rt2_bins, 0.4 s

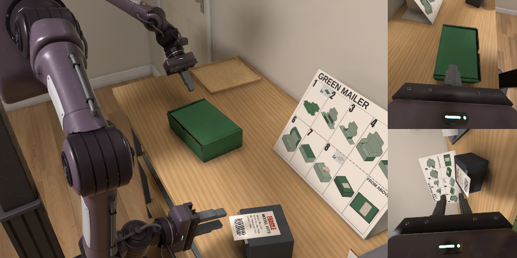R 297 -451 136, 97 -5 -24, -23 10 -97, 30. L 541 105 144, 2 -71 -71, -100 -3 0, 0. Base. Camera -25 -983 860, 37 72 -59, 86 -50 -6

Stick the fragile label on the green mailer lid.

0 138 129 91 117 103 129 186 128 128 128 128 128 128 255 128 128 128
